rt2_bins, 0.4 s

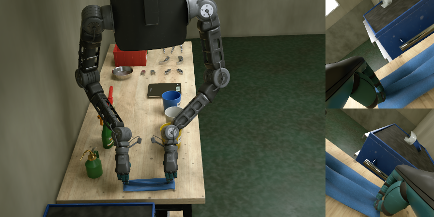R 345 -190 28, 0 -1 -100, 99 -14 1, 0, tips 15 40 123, 16 55 124, 6 45 62, -10 43 56. L 375 5 28, 0 0 -100, -99 14 0, 0, tips 15 -39 123, 17 -54 124, 7 -45 62, -10 -43 56. Base. Camera 1765 -173 1300, -84 10 -53, 15 99 -5

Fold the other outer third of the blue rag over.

0 128 128 128 128 128 128 255 128 128 128 128 128 128 128 128 128 128 128 128 132 127 128 128 128 128 255 128 128 128 128 128 128 128 128 128 128 128 128 128 128 128
